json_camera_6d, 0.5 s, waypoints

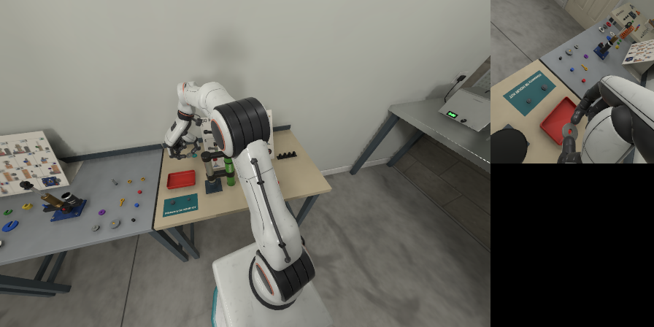R -275 -39 802, 19 60 77, -90 43 -11, 14, tips 25 40 155, 25 88 157, 9 63 89, -14 61 80, -32 59 72. Base. Head -23 48. Camera 1521, 0 -67 -74
{"arm": {"position": [-0.275, -0.039, 0.802], "rotation": [0.401, 0.671, -0.623, -0.896, 0.429, -0.115], "gripper": 0.014, "thumb": [0.025, 0.040, 0.155], "index": [0.025, 0.088, 0.157], "middle": [0.009, 0.063, 0.089], "ring": [-0.014, 0.061, 0.080], "little": [-0.032, 0.059, 0.072]}, "base": [0.000, 0.000, 0.000], "head": [-0.398, 0.830]}

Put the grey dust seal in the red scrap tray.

{"arm": {"position": [-0.354, 0.046, 0.906], "rotation": [0.640, 0.571, -0.514, -0.737, 0.646, -0.199], "gripper": 0.000, "thumb": [0.025, 0.048, 0.152], "index": [0.026, 0.081, 0.154], "middle": [0.009, 0.064, 0.090], "ring": [-0.014, 0.060, 0.080], "little": [-0.031, 0.059, 0.073]}, "base": [0.000, 0.000, 0.000], "head": [-0.397, 0.830]}
